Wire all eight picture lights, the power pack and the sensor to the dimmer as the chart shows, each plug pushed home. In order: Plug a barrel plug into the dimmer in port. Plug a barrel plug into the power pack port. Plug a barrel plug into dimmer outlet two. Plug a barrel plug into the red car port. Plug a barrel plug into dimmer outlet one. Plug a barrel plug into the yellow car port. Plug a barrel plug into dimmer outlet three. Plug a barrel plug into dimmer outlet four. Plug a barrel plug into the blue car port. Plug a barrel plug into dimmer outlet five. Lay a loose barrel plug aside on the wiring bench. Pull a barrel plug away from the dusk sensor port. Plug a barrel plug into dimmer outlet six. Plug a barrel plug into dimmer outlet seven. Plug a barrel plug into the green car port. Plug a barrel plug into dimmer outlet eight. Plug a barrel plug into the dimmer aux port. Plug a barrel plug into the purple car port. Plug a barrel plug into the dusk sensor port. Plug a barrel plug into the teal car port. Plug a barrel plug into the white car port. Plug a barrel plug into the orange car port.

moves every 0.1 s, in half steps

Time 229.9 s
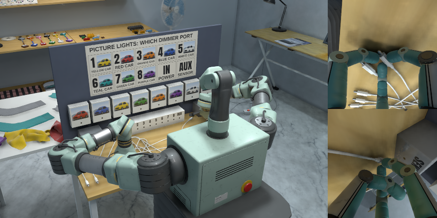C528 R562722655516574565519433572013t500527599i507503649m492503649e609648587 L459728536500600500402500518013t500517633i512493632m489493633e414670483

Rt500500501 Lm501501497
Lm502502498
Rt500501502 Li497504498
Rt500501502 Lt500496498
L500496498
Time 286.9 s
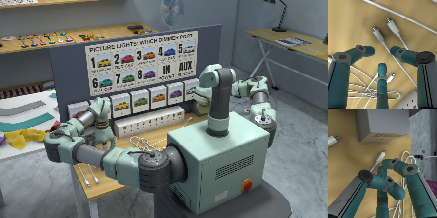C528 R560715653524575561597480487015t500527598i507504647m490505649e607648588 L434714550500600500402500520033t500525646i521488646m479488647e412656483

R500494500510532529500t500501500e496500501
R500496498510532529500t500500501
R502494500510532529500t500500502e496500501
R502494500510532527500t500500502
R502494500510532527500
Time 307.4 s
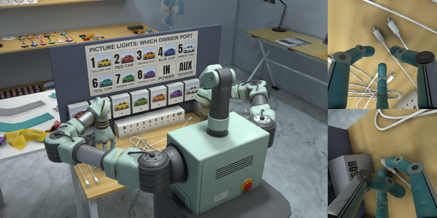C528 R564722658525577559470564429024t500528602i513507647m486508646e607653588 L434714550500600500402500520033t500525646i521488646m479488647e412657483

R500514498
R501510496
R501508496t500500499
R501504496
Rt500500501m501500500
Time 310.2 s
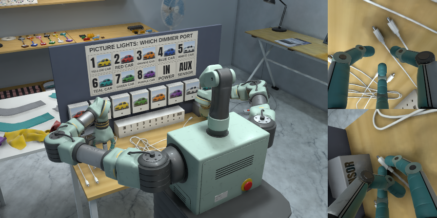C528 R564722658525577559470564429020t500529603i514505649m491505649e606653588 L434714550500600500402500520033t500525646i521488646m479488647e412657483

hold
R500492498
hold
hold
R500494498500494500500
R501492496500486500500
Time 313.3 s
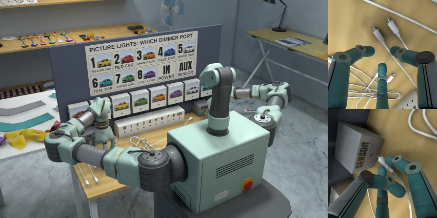C528 R563717657481577561523564427020t500529602i514506649m491505649e628651580 L434714550500600500402500520033t500525646i521488646m479488647e412656483

hold
hold
hold
hold
hold
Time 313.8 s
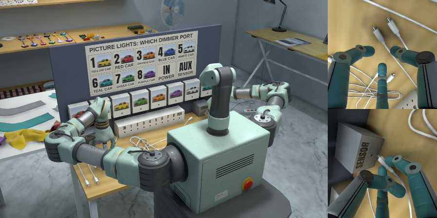C528 R563717657481577561523564427020t500529602i514506649m491505649e628651580 L434714550500600500402500520033t500525646i521488646m479488647e412656483

hold
hold
hold
hold
hold
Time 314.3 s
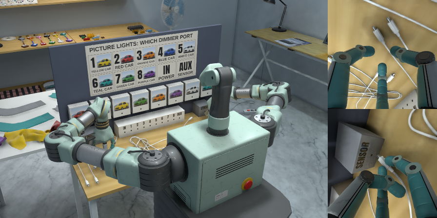C528 R563717657481577561523564427020t500529602i514506649m491505649e628651580 L434714550500600500402500520033t500525646i521488646m479488647e412656483

hold
hold
hold
hold
Rt500499498m498499499
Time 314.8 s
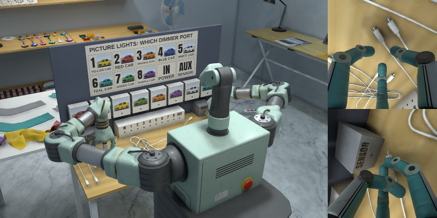C528 R563717657481577561523564427016t500529602i510505647m496505647e628651580 L434714550500600500402500520033t500525646i521488646m479488647e412656483

Rt500499499
Rt500499500
hold
R500496498500496500500t500500497
R498496500500486500500t500500498
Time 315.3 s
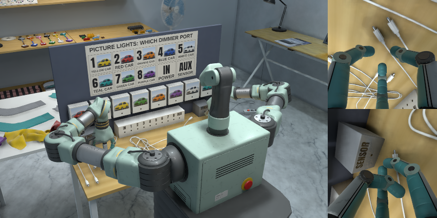C528 R563717657480577561523564427015t500528601i509505647m493504646e628651580 L434714550500600500402500520033t500525646i521488646m479488647e412656483

R498494501500476500500t500500498
R498494501500470500500t500499499
R498496501500474500500t500500499
R500496500500484500500
Rt500500501
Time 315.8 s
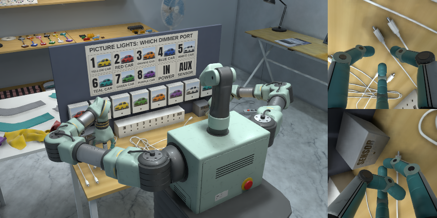C528 R562717658470577556536564432015t500527599i509505647m493504646e630651579 L434714550500600500402500520033t500525646i521488646m479488647e412656483

Rt500500501
Rt500500502
hold
Rt500500498 Lt500501501i502499501m498499500
Lt500513504i512494504m488494503
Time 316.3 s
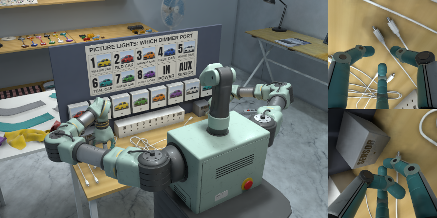C528 R562717658470577556536564432015t500527599i509505647m493504646e630651579 L434714550500600500402500520034t500525647i521487647m478487647e412656483

Lt500529505i529483505m471484505
Lt500547501i542476501m458476501
Lt500544497i540477497m460477497
Rt500500501 Li526485495
Lt500515496
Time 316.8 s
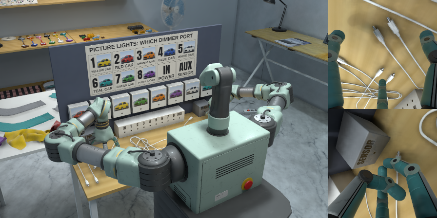C528 R562717658470577556536564432015t500527598i509505647m493504646e630651579 L434714550500600500402500520142t500579648i569461648m431461648e412656483

Rt500500502
Rt500500502 Lm499499499
Lt500500499
Rt500500498 Lt500490500i495503499m506503499
L499500494t500487500i490506499m510506499
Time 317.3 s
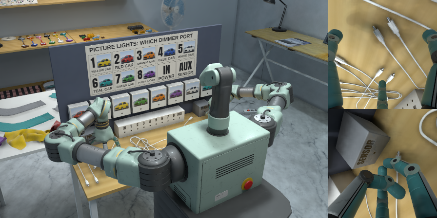C528 R562717658470577556536564432015t500527599i509505647m493504646e630651579 L434714550500600500402500520140t500577647i568461647m433461647e412656483

L498502491t500488500
L496506489t500491500i491505500m509506500
L496506489t500494500i490506500m511506500
Rt500500501 L497506487502498500500t500495500i489506500m511506500
L495506485t500495500i490506500m510506500
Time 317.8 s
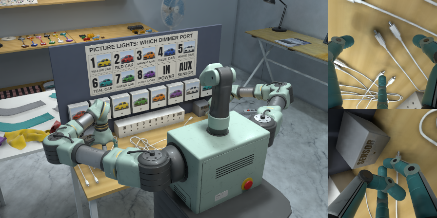C528 R562717658470577556536564432015t500528598i509505647m493504646e630651579 L434716548500600500402500520106t500564647i552470647m449470646e412657481

Rt500500502 L495506485t500494500i490506500m511506500
Rt500500502 L495508487t500493500i490506500m511506500
L497508487500498500500t500492500i490506500m511506499
Rt500500498 L497506487t500491500i490506495m510506494
L497506487t500491500i490506491m510506490
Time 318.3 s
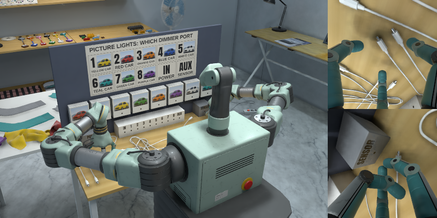C528 R562717658470577556536564432015t500527599i509505647m493504646e630651579 L433718545500600500402500518075t500553647i537479644m464479643e410659479

L497504487t500491500i489506487m511506488
L496504489t500489495i490506490m510506491
L498502491t500488492i490505494m509505495
Rt500500501 Lt500488489i492504498m507504498
L499500496t500487490i495502499
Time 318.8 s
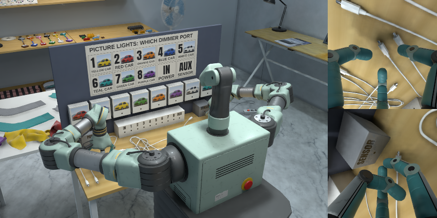C528 R562717658470577556536564432015t500528598i509505647m493504646e630651579 L433719544500600500402500519042t500535638i522487633m478487633e410660477

Rt500500502 L499498496500498500500t500490493i497502500
Rt500500502 Lt500492497
Lt500495499
Rt500500498 L500498498t500505503i498501499m502501499
Lt500505501i495503497m505503498
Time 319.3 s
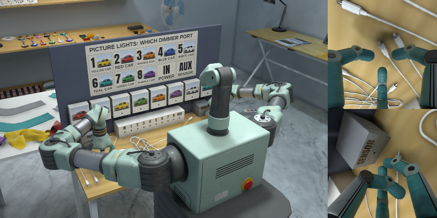C528 R562717658470577556536564432015t500528599i509505647m493504646e630651579 L433719544500600500402500518034t500528634i520488632m480488632e410660477

Re495510503 L500500498t500497499i500500499m500500501
L500506498i501499501m499499501
L500514498
Rt500500501 L500518498
L500524498
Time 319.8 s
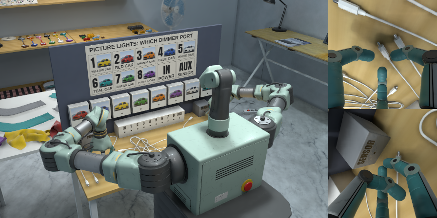C528 R562717658470577556536564432015t500528598i509505647m493504646e631652579 L433722544500600500402500518031t500523632i520488633m480488633e410662477

Rt500500502 L501526496
Rt500500502 L499526496
L499522496
Rt500500498 L499516498
Rt500499498
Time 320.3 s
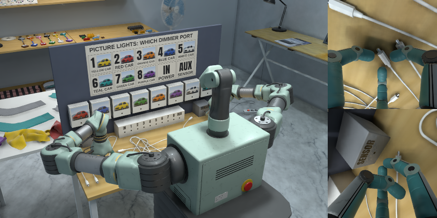C528 R562717658470577556536564432015t500528599i509505647m493504646e630652579 L433727544499600500402499518030t500522632i520488633m480488633e410665477

L500504498t500501501
hold
Lt500502502
Rt500501500
Rt500501501 Lt500503502
Lt500503502
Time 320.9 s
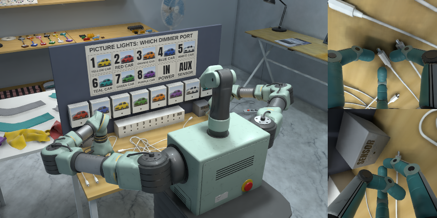C528 R562717658470577556536564432015t500527599i509505647m493504646e630652579 L433727544499600500402499517030t500522632i520488633m480488633e410665477

Rt500501502
L499504498
Rt500499499 L499506498t500503503
hold
Lt500504503
Rt500500499
hold
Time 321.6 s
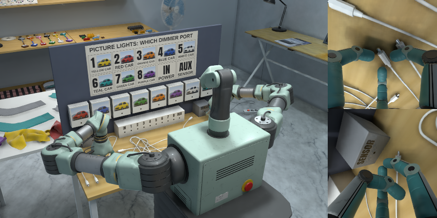C528 R562717658470577556536564432015t500527599i509505647m493504646e630652579 L433727544499600501402499517030t500523632i520488633m480488633e410665477

hold
Rt500500501 Lt500504503
Rt500500502
Rt500501502 L499508496
L499510496
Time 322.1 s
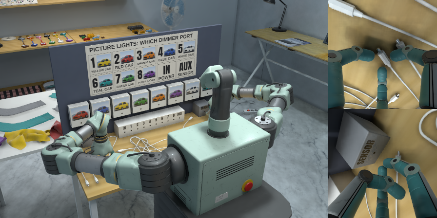C528 R562717658470577556536564432015t500527600i509505647m493504646e630653579 L433727544499600501402498517031t500523632i520488633m480488633e410665477

Rt500500498 Lt500505503
Rt500499498 L499510498
hold
hold
hold
hold
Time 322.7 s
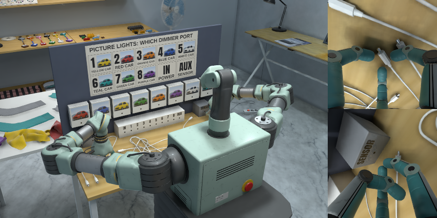C528 R562717658470577556536564432015t500527598i509505647m493504646e630653579 L433727544498600501402498517031t500523632i520488633m480488633e410665477

Rt500501501 L499498498
Rt500501502 L499484498
Rt500501502 L499464498
L499448498t500500501
Rt500499498 L501438496t500497498
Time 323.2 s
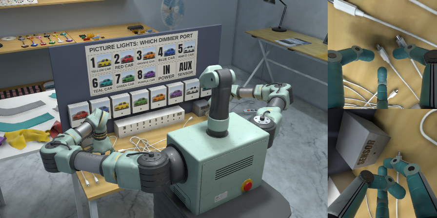C528 R562717658470577556537563432015t500528600i509505647m493504646e630652579 L432722544499600500402499518034t500528635i520488633m480488633e410662477

Rt500499498 L503440497t500496498
L501446496t500497498
L500458498
L499474498
hold
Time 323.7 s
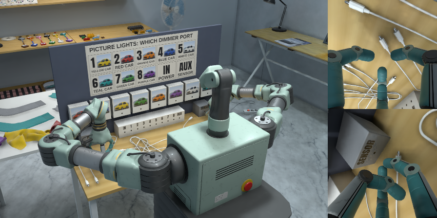C528 R562717658470577556536564432015t500527598i509505647m493504646e630652579 L433712544500600500402500518031t500524633i520488633m480488633e409656477

Rt500500501
Rt500501502
hold
Rt500497510i505503500m495502500
Rt500496508
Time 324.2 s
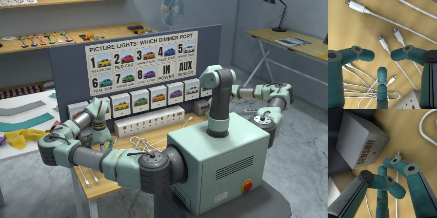C528 R562717658470577556536564432016t500527602i510505647m492505646e630652579 L433712544500600500402500518031t500524633i520488633m480488633e409656477

Rt500496506m495503500
Ri505503500m495503500
Ri505503500m495503500
Rt500500501m494503501
hold
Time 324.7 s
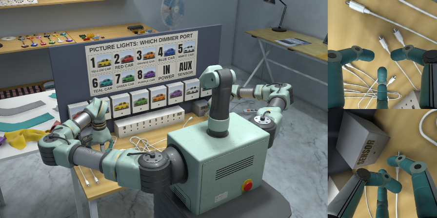C528 R562717658470577556536564432025t500524608i517510647m485509646e630652579 L433712544500600500402500518031t500524633i520488633m480488633e409656477

Rt500500502m497502500
Rt500500502
Rt500500502
Rt500500502
Rt500500503
Rt500500503
Rt500500503
Rt500494511
Rt500493512
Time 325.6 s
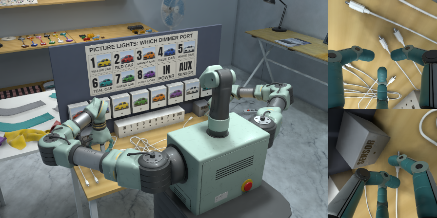C528 R562717658470577556536564432026t500521619i518510647m482511646e630652579 L433712544500600500402500518031t500524633i520488633m480488633e409656477

Rt500495507
Rt500498502
Rt500499500
Rt500499501
hold
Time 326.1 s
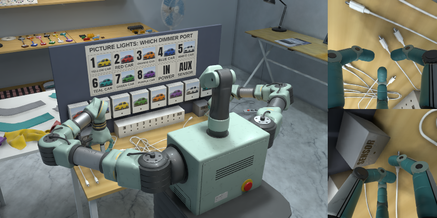C528 R562717658470577556536564432024t500517625i518510647m482511646e630652579 L433712544500600500402500518031t500524633i520488633m480488633e409656477

Rt500501497
Rt500501498
Rt500501498
Rt500500499
hold
Rt500499500
Rt500500501
Rt500499505
R501496496502508500500
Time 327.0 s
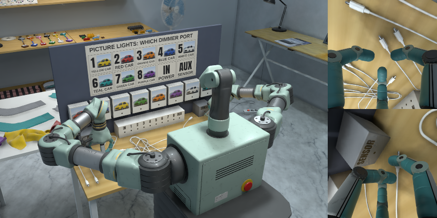C528 R562717658470577556536564432024t500517624i518510647m482511646e630652579 L433712544500600500402500518031t500524633i520488633m480488633e409656477

R501498496504518501500
R501500494506530501500
R501502494506536501500
R501502496508542502500t500500498
R503502497508542502500t500501496
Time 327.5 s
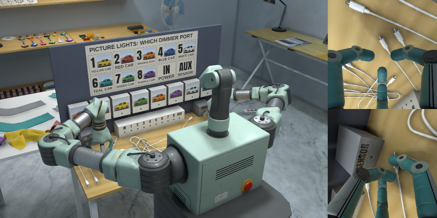C528 R563718658484574565518567428024t500517625i518510647m482511646e629654580 L433712544500600500402500518031t500524633i520488633m480488633e409656477

R501502496510542502500
R501500496508542502500t500501496
R501500496508544500500
R501500496508544500500e448498523
R501504496509544498500e439484525
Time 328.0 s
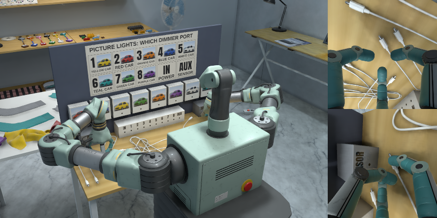C528 R564719658506570571493571430024t500518621i518510647m482511646e621655583 L433712544500600500402500518031t500524633i520488633m480488633e409656477

R501502496509542498500e430474527
R501500496509542496500t500500501e422474525 Le501500502
R503498497509542498500
R503500497507538497500t500500502
R502502499505530497500t500499502
